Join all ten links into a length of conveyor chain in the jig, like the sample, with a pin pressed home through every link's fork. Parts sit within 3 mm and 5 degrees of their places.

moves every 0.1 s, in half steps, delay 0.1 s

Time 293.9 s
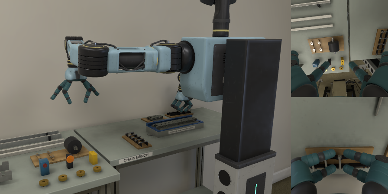C513 R555620660496600506413500450014t519485609i519515609m481515609r481485609e624548624 L429570531500600500590500543112t519592615i519409615m481468631r481531632e461524461

hold
hold
hold
R501504498
R501508498e493496501
R501510498
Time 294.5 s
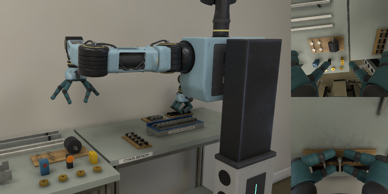C513 R555622660496600506413500450014t519485609i519515609m481515609r481485609e623549624 L429570531500600500590500543112t519592615i519409615m481468631r481531632e461524461

R501508498
hold
hold
hold
R503500499t500505500i500495500m500495500r500505500
hold
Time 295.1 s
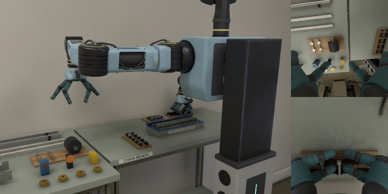C513 R554624660496600506413500450014t519485609i519515609m481515609r481485609e623548624 L429570531500600500590500543112t519592615i519409615m481468631r481531632e461523461

Rt500505500i500495500m500495500r500505500
Rt500505500i500495500m500495500r500505500
Rt500505500i500495500m500495500r500505500
Rt500505500i500495500m500499500r500500499
Rt500500499i500499499m500499498r500502498
